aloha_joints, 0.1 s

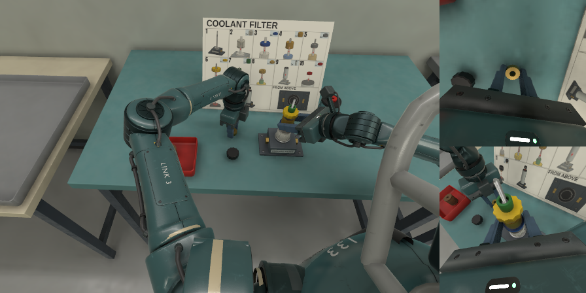R joints 73 31 -79 109 -136 50 40, 525 40 965, 57 60 -56, 72 -69 1, 43. L joints 96 29 -111 70 -78 75 107, 570 199 862, 0 0 -100, 94 -35 0, 29. Torso joints 347. Base. Camera 34 207 1483, 60 4 -80, 6 -100 0
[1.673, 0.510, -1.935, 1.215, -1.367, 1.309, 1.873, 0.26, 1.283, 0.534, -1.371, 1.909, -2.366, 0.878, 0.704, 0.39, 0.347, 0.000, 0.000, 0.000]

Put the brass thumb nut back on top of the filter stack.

[1.673, 0.510, -1.935, 1.217, -1.368, 1.308, 1.873, 0.17, 1.275, 0.537, -1.397, 1.903, -2.394, 0.852, 0.722, 0.31, 0.347, 0.000, 0.000, 0.000]
